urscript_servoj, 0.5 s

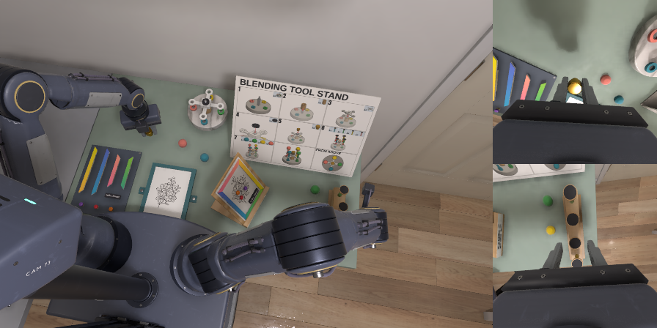R joints 51 8 -15 115 14 34 -79, 247 -523 135, 25 0 -97, 0 -100 0, 48. L joints -21 42 -12 105 -19 39 50, 447 123 89, 0 0 -100, 39 -92 0, 26. Torso joints 542. Base. Camera -9 -276 1105, 36 6 -93, 17 -99 0
servoj([0.8983, 0.1447, -0.2646, 2.0046, 0.2464, 0.5863, -1.3737]) # right
rq_move(143) # right
servoj([-0.3602, 0.7338, -0.2072, 1.8393, -0.3269, 0.6779, 0.8658]) # left
rq_move(196) # left
set_torso([0.542])
set_base([0.000, 0.000, 0.0000])

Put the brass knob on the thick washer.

servoj([0.8970, 0.1434, -0.2648, 2.0040, 0.2446, 0.5880, -1.3712]) # right
servoj([-0.4310, 0.7847, -0.1528, 1.5412, -0.2744, 0.9535, 0.9443]) # left
rq_move(210) # left
set_base([0.000, 0.000, -0.0001])
